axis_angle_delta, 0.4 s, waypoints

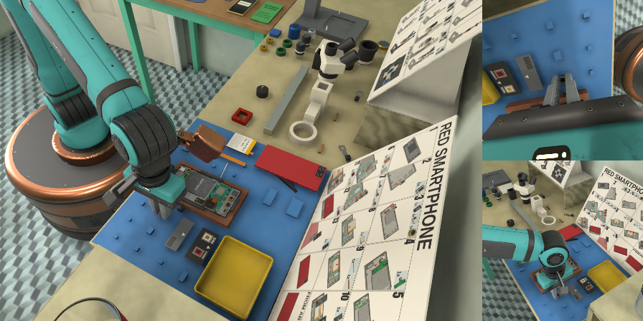R 698 -224 23, 0 -9 -100, -100 -6 0, 12. Camera 1005 -427 639, -30 53 -80, 86 52 2

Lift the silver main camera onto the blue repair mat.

position: -0.1 0.0 0.0; rotation: 0.57 -0.76 -0.31 0.1; gripper: 2.7
